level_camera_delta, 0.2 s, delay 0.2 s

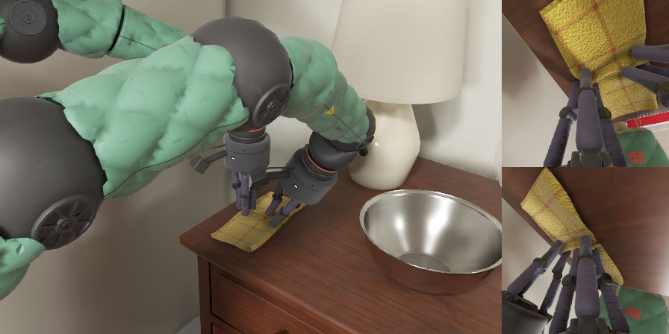R 53 500 755, -41 87 29, 71 50 -50, 13. L -3 505 794, -1 100 0, 82 1 -57, 14. Camera 1413, 1 47 88, 100 -1 0

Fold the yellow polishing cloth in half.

R500507497500500500489 L503508494500500501490
